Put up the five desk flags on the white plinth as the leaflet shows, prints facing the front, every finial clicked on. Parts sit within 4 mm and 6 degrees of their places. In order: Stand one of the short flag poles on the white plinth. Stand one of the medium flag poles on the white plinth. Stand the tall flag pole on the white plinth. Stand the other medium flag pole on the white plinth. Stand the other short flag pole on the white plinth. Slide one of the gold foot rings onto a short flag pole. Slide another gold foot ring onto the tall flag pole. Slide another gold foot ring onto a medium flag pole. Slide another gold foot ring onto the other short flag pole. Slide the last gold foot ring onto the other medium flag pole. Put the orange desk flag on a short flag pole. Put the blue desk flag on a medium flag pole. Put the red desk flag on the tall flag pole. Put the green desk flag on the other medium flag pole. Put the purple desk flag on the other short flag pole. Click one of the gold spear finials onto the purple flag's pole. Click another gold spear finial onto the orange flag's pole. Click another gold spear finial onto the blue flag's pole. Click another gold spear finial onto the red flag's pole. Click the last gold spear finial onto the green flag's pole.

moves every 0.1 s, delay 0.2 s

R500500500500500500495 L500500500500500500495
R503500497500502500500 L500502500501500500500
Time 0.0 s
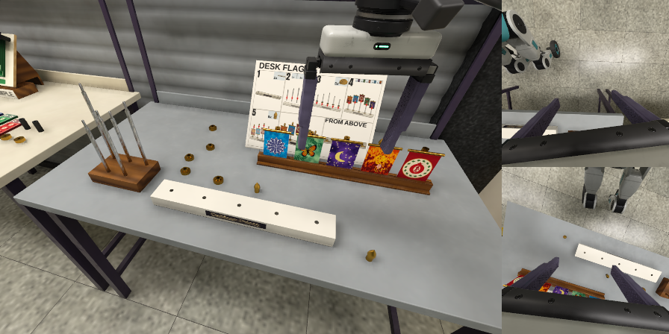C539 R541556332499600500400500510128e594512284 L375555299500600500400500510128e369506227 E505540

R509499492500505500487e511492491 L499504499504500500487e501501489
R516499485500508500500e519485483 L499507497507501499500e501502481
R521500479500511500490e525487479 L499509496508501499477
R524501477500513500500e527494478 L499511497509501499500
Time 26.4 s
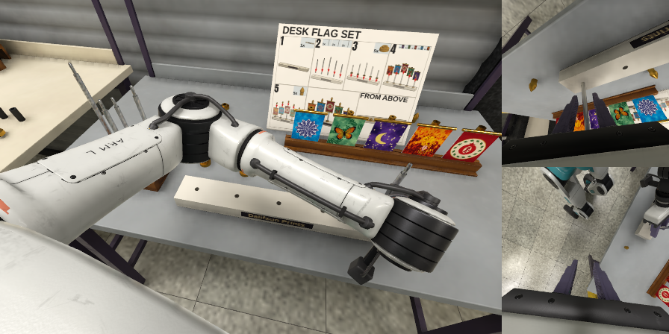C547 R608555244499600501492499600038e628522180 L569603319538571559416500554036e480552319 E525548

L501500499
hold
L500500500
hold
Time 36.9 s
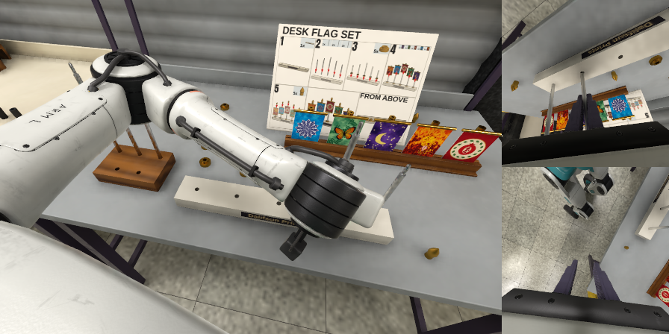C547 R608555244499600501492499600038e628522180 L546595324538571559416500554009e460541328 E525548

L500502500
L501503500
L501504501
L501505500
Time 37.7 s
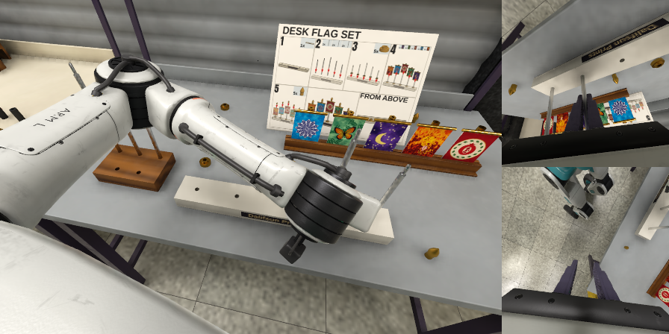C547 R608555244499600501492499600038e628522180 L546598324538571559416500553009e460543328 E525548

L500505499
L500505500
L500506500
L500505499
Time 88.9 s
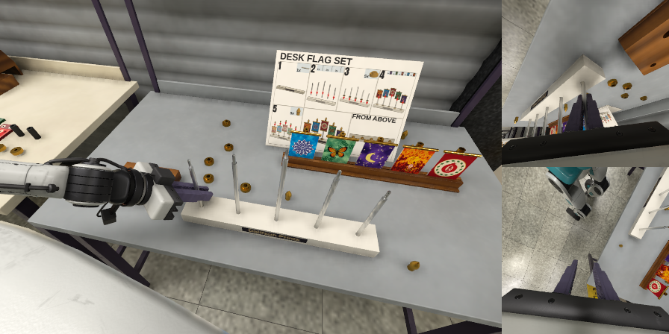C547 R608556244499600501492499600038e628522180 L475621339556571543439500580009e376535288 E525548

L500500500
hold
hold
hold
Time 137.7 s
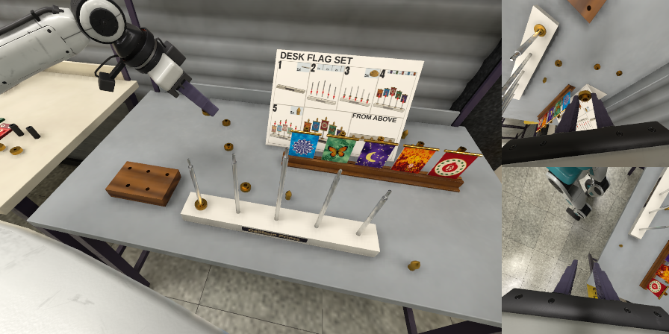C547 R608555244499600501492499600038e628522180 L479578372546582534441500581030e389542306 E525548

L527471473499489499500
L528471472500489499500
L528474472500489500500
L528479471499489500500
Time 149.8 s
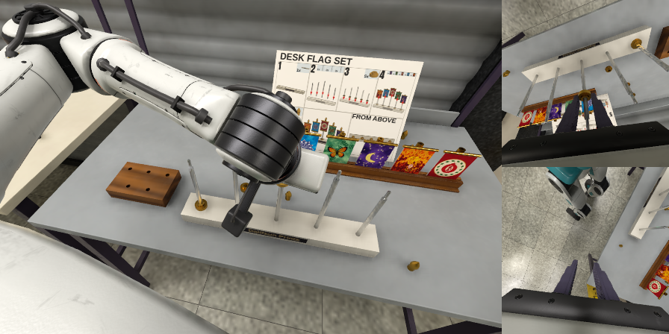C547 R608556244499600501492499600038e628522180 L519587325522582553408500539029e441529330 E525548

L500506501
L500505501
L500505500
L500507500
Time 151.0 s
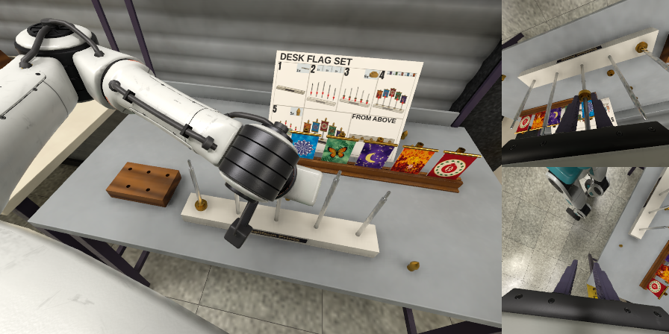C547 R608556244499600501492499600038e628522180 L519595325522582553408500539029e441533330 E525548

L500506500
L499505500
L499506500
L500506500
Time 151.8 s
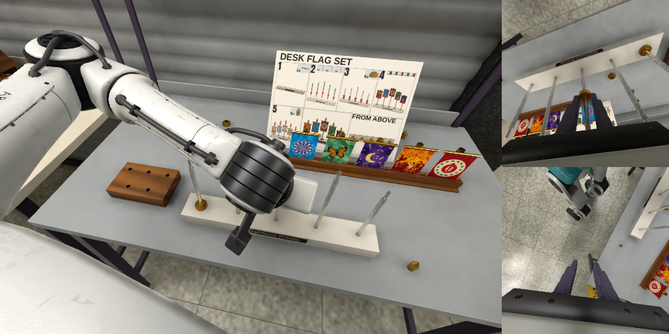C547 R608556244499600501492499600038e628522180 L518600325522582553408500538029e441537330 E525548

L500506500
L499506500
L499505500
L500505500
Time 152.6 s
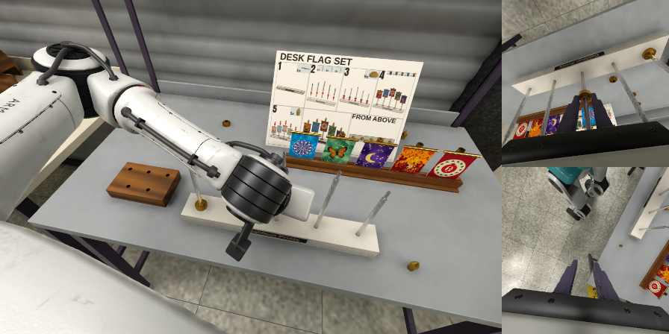C547 R608556244499600501492499600038e628522180 L518605325522582553408500538029e441540330 E525548

L500506500
L500506500
L500506500e501500500
L500506500
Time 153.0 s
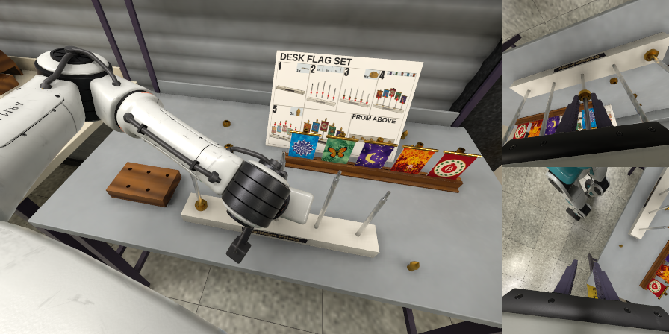C547 R608556244499600501492499600038e628522180 L518608326522582553408500538029e441541330 E525548

L500505501
L500505500
L500505500
L500506500
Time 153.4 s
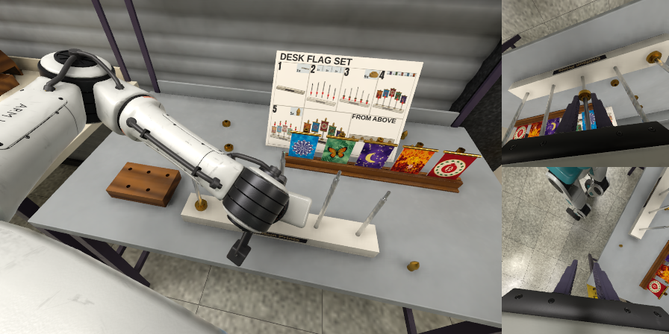C547 R608556244499600501492499600038e628522180 L518610326522582553408500538029e441542330 E525548

L500506500
L500506499
L500506499
L500505500
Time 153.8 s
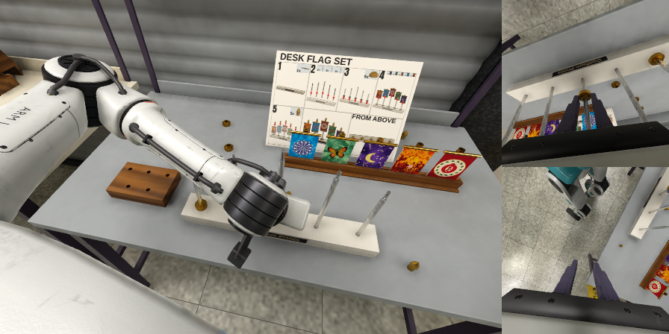C547 R608556244499600501492499600038e628522180 L518613326522582553408500538029e441544329 E525548

L500505500
L500506499
L500506499
L500506499
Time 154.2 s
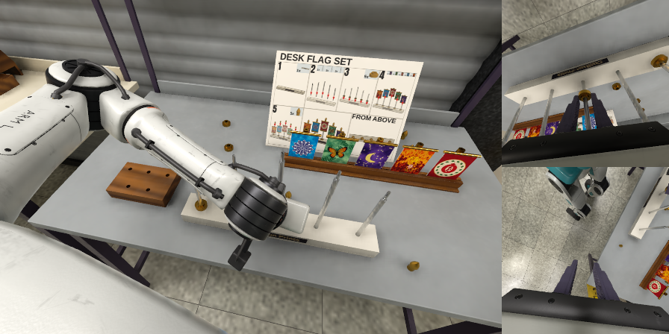C547 R608556244499600501492499600038e628522180 L518615326522582553408500538029e441545329 E525548

L500506499
L499506499
L499505500
L500505500
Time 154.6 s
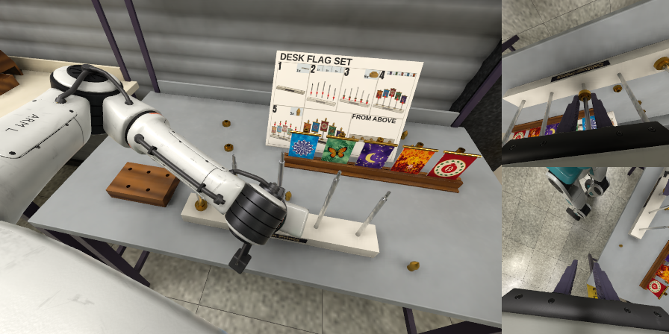C547 R608556244499600501492499600038e628522180 L518618326522582553408500538029e442547329 E525548

L500506499
L500506499
L500506500
L500506500e501500500
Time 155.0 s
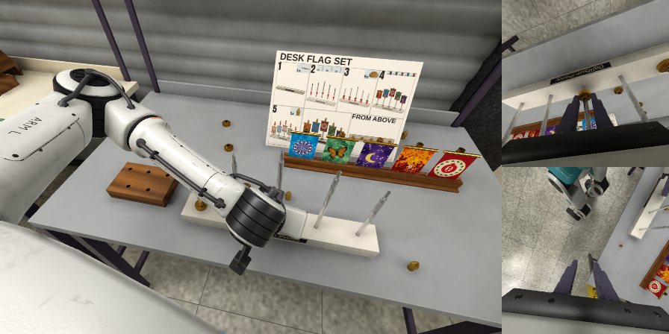C547 R608556244499600501492499600038e628522180 L518620326522582553408500538029e442548329 E525548

L499505500e501499500
L499505500
L499506500
L499506500
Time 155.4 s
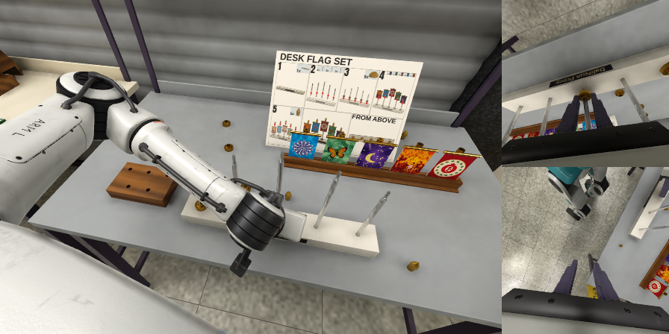C547 R608556244499600501492499600038e628522180 L518623326522582553408500539029e442549329 E525548

L499506500
L499506500
L500504500
L500503500
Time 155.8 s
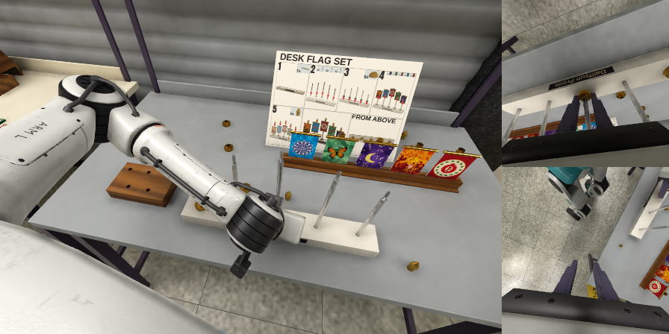C547 R608556244499600501492499600038e628523180 L518625326523582553408500539029e442550328 E525548

hold
L500503500
hold
L500500500
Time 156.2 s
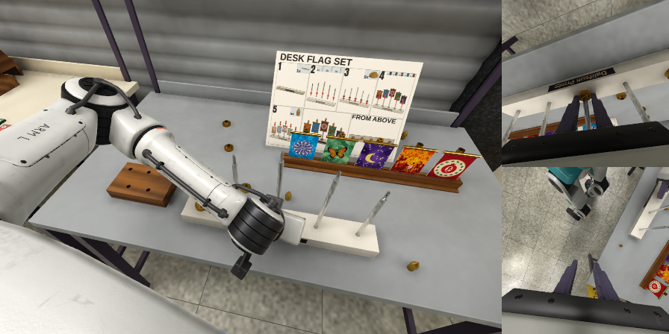C547 R608556244499600501492499600038e628523180 L519626326522582553408500538029e442551328 E525548

hold
hold
hold
hold
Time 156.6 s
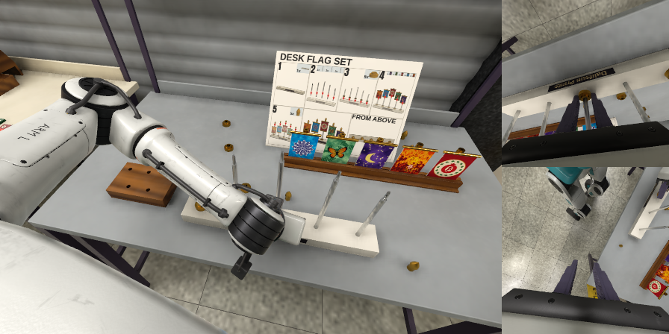C547 R608556244499600501492499600038e628523180 L519626326522582553408500538029e442551328 E525548

hold
L500499500500500500522
hold
hold
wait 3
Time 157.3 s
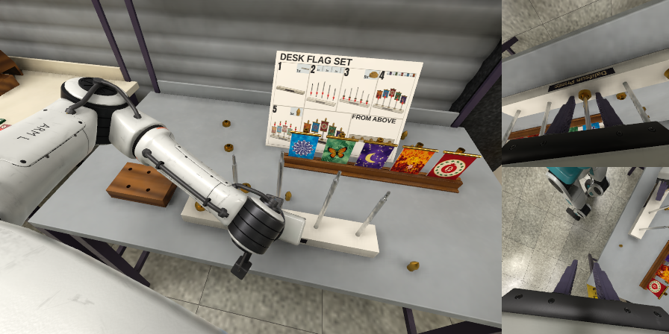C547 R608556244499600501492499600038e628523180 L519626326522582553408500539051e442551328 E525548

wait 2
L499493499
L498485498
L498476495
L497468494
L499459497e499476504
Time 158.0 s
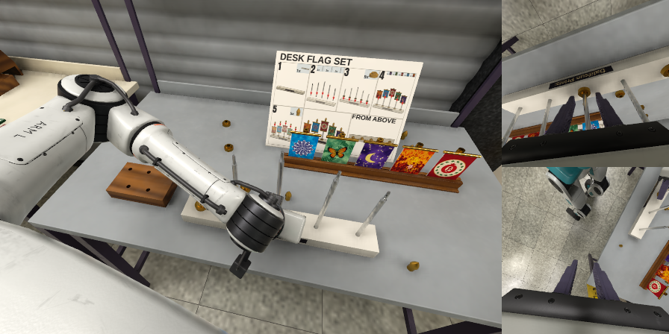C547 R608556244499600501492499600038e628523180 L518623326522582553408500539051e442549329 E525548

L500452500e500471503
L500447500e499470502
Re500500501 L500446499e499469501
L499447499e500470499
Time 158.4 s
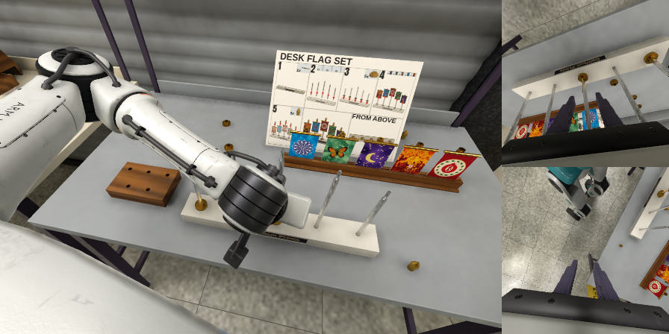C547 R608556244499600501492499600038e628522180 L518605324522582553408500539051e441540330 E525548

L499449499e499471498
L500450498e500472497
L500451499e498466495
L498454506500501500500e489464492
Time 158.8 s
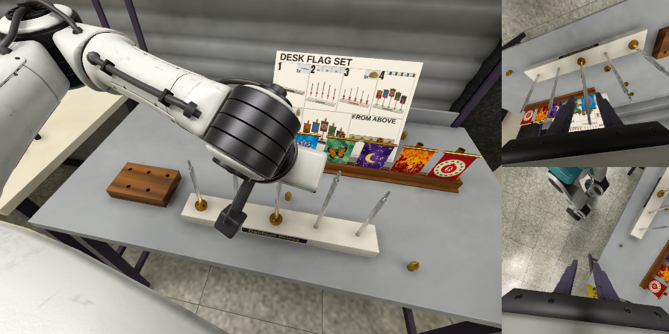C547 R608556244499600501492499600038e628523180 L517581323522582553408500539051e440526330 E525548

L495460516500503500500e479476492
L489477530500505500500
L484494542500507500500
L482502548500508500500
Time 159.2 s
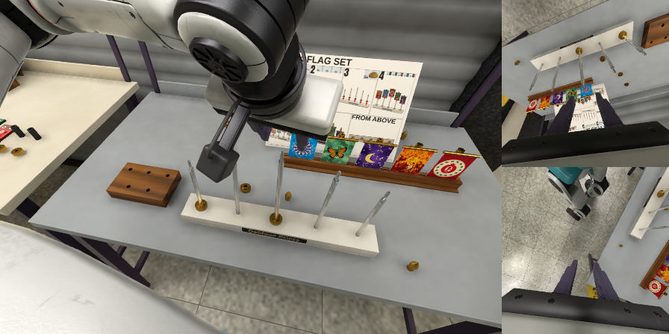C547 R608556244499600501492499600038e628523180 L516561326523582552409500541051e435514327 E525548

L481503549500509499500
L482506547501509499500
L483512544501508500500
L483518540501508500500
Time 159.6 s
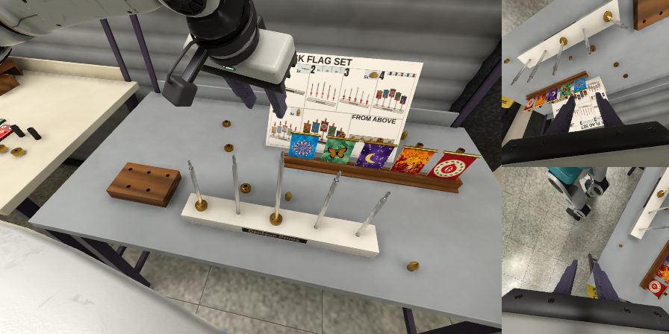C547 R608556244499600501492499600038e628523180 L509560346530582548414501552051e416521323 E525548

L482521537501508500500
L480523537501507500500
L480524538500507500500
L480525540500508500500
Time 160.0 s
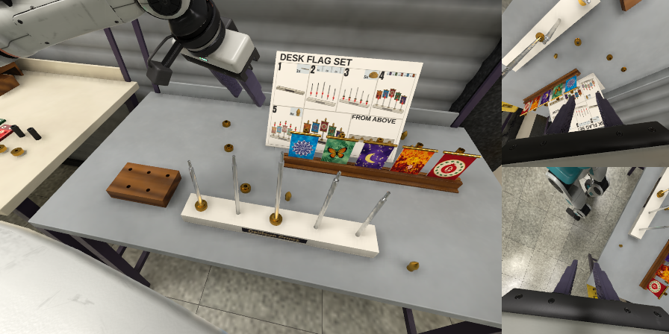C547 R608556244499600501492499600038e628523180 L501567365536582544422501562051e405528319 E525548

L480526541501508500500
L481526539501507500500
L484528535501506500500
L488534529501505500500
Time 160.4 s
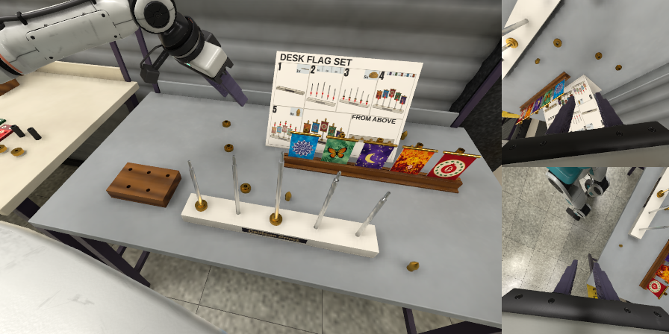C547 R608556244499600501492499600038e628523180 L492578383541582540430501571051e401534317 E525548

L491540523500504500500
L495545516
L499548510501501500500e508514504
L500550508e509514504
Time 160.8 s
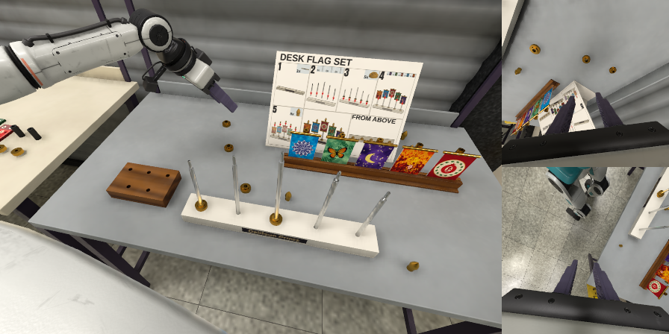C547 R608556244499600501492499600038e628523180 L486593396545582536436501577051e403539318 E525548

L501549507
L501543503
L500535499
L499526499
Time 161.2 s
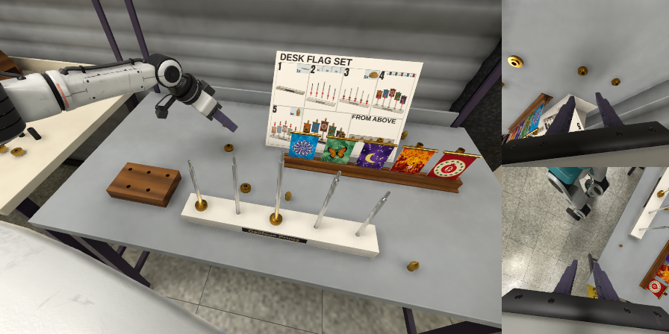C547 R608556244499600501492499600038e628523180 L486615400545582536437501577051e408546319 E525548

L500520499
L500513500
L499508500
hold
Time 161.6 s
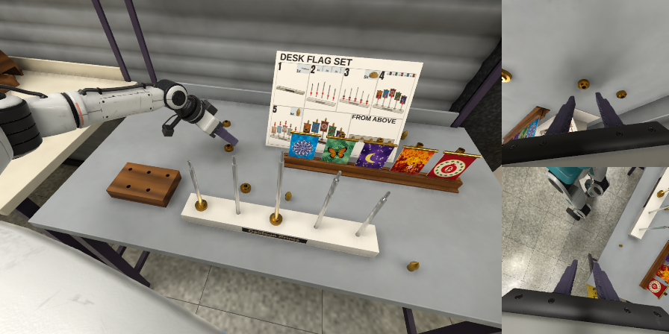C547 R608556244499600501492499600038e628523180 L486628400545582536437501577051e410552319 E525548

hold
L500500500
hold
hold
hold
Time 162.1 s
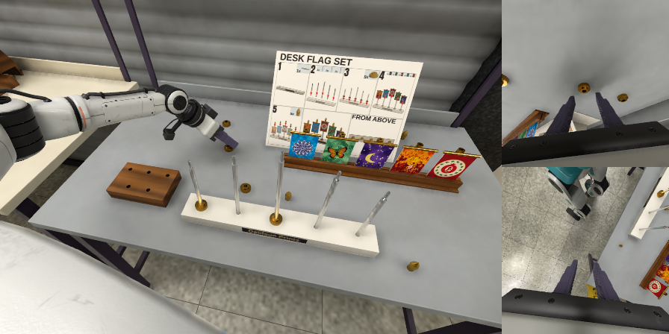C547 R608556244499600501492499600038e628523180 L485630400545582536437501577051e410553319 E525548

L500506499500500501500
L499512499
L499513499
L500509500500499500500
L500505501
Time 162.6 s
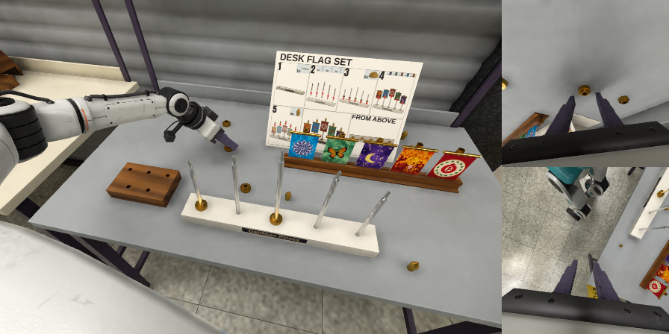C547 R608556244499600501492499600038e628523180 L485633400544582536437500577051e411554319 E525548

L500504501
hold
hold
hold
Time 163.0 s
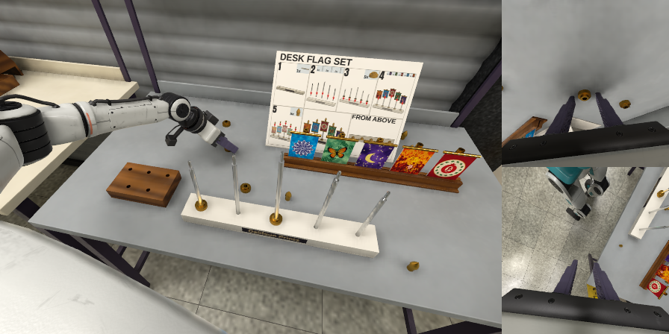C547 R608556244499600501492499600038e628523180 L485636400544582537436500577051e412555320 E525548

L500501500500500500493
L500502500
hold
hold
hold
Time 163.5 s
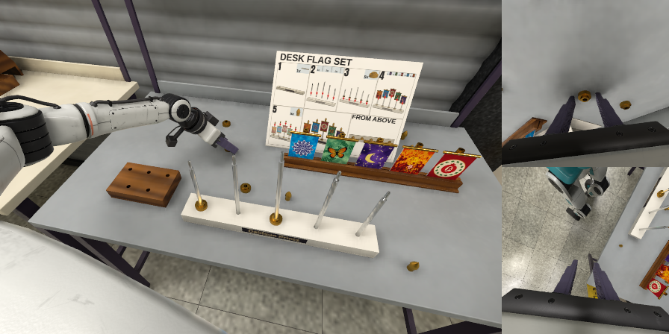C547 R608556244499600501492499600038e628523180 L485636400544582537436500577048e412555320 E525548

hold
hold
L500501500500500500460
L500501500500500500460
L500501500500500500460
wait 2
L499501501500500501469
hold
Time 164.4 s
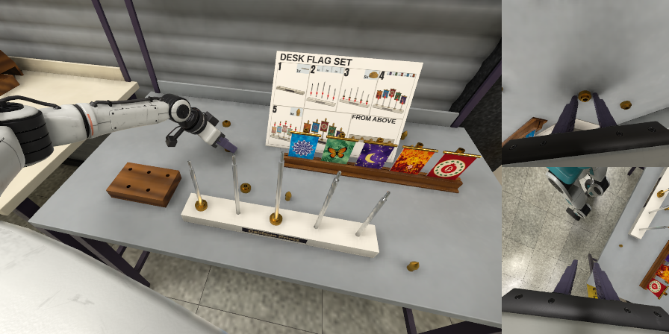C547 R608556244499600501492499600038e628523180 L485636400545582536436501577031e412555320 E525548

hold
hold
hold
L499495500
L499487501
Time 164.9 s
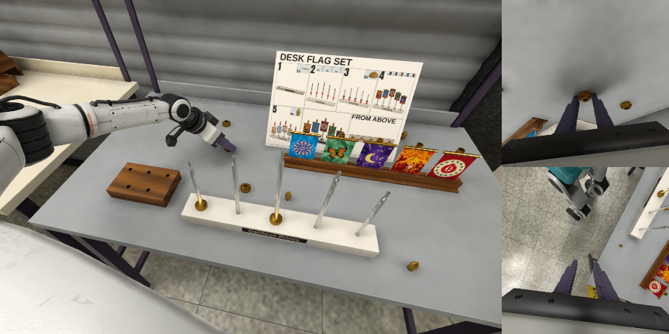C547 R608556244499600501492499600038e628523180 L485636400544582536436500577031e412555320 E525548

L501476501e494487501
L501468499e492483500
L502461494500499500500
L503457489500498500500
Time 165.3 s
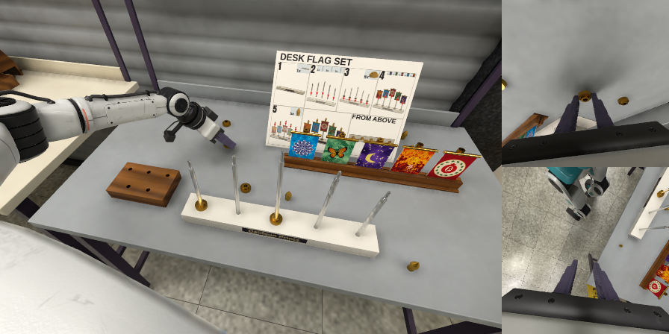C547 R608556244499600501492499600038e628523180 L485630400544582536436500577031e410552320 E525548

L505456485500498500500
L506455484
L507457484500499500500
L509459485500498500500
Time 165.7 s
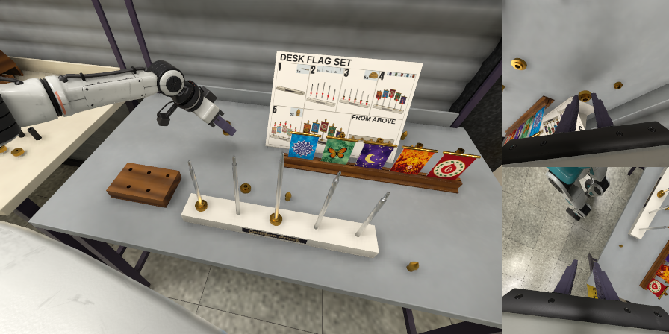C547 R608557244499600501492499600038e628523180 L486612396543582538434499575031e404545318 E525548

L512462482500497500500e498485500
L515464479500497500500
L520468475500496500500
L525473471499496500500
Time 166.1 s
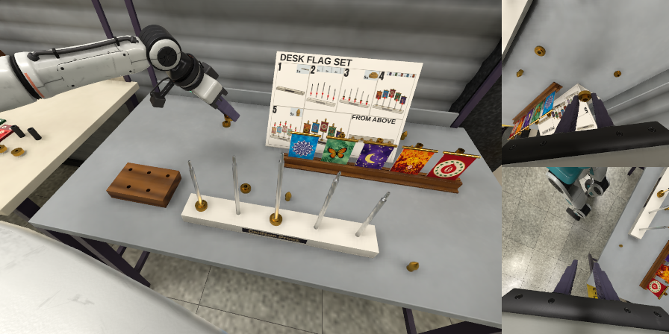C547 R608557244499600501492499600038e628523180 L490594388541582540432499573031e402539317 E525548

L528476470499496500500
L529477470500495500500
L527478471500495500500e519488510
L527479473500495500500
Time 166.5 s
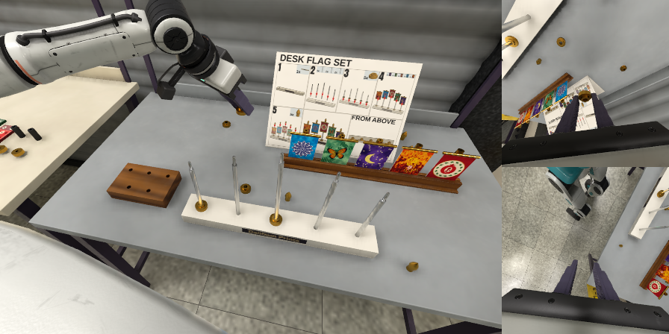C547 R608557244499600501492499600038e628523180 L500581376539582542427499569031e405535319 E525548

L527479473499496500500
L527478473499496500500
L528478472500495500500
L528479471500495500500
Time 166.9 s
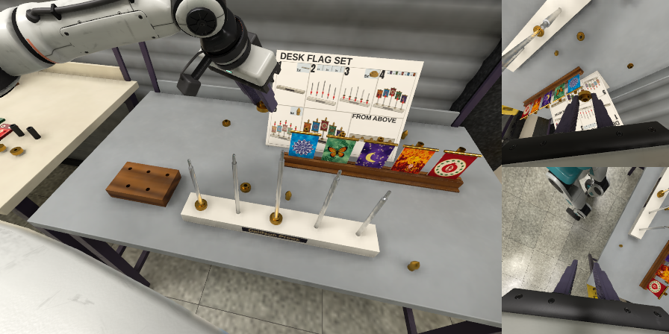C547 R608556244499600501492499600038e628522180 L512570363535582545422499563031e415529324 E525548

L529485469500495500500e536483507
L529491467500495499500
L526498465500495500500
L523503464500495500500
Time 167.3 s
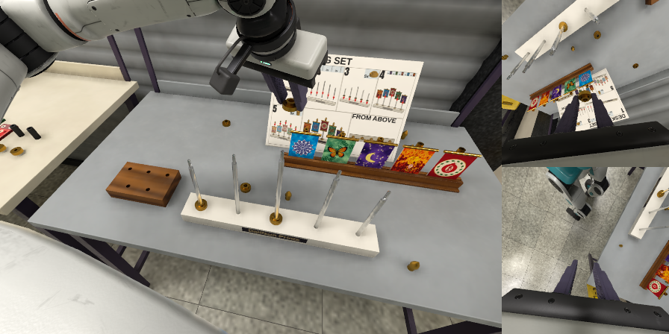C547 R608556244499600501492499600038e628522180 L525562350532582548417499556031e431522328 E525548

L522507464500495500500
L522510464499496500500
L520515464499497500500e537498496
L516520467499498500500
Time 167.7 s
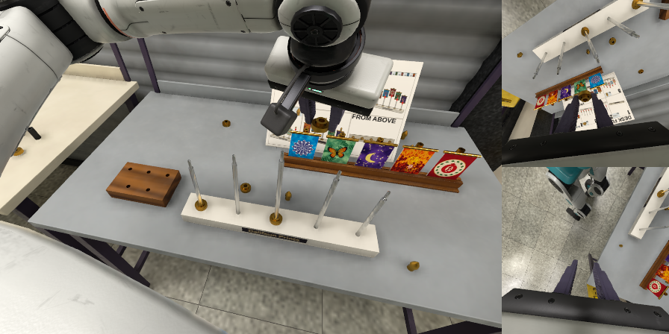C547 R608556244499600501492499600038e628523180 L536563334528582551413499549031e448519329 E525548

L509518480
L502515493
L500511499
L500506500
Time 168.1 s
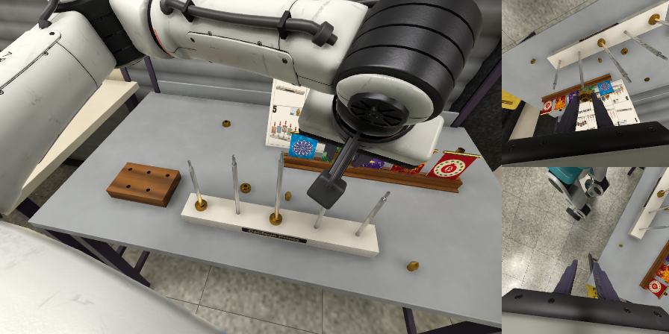C547 R608556244499600501492499600038e628523180 L542570321526582551411499546031e462520327 E525548

L501503500500500500500
hold
L500500500
hold
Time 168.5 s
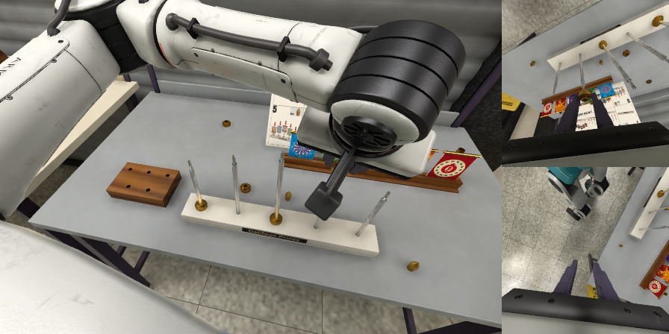C547 R608556244499600501492499600038e628523180 L542574321526582551411500546031e462522327 E525548

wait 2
L501501500
L502503500
L502503500
L501502500
L500503500
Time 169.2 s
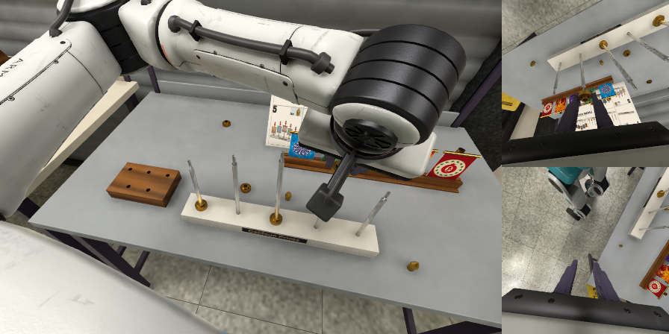C547 R608556244499600501492499600038e628523180 L543574320526582551411500546031e463522327 E525548

L500504500
L501504500
L501504500
L501505500500499500500
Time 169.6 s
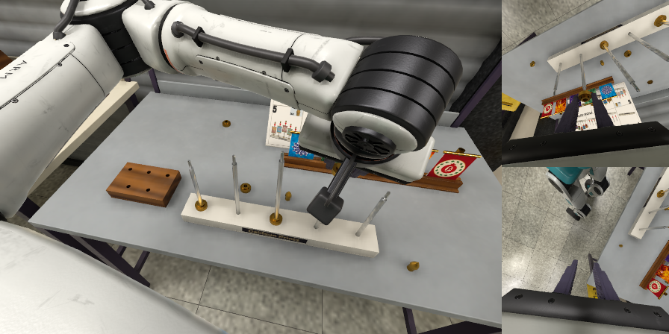C547 R608556244499600501492499600038e628523180 L543576321526582551411500546031e463523327 E525548

L500505500
L500505500
L500506500
L500506500
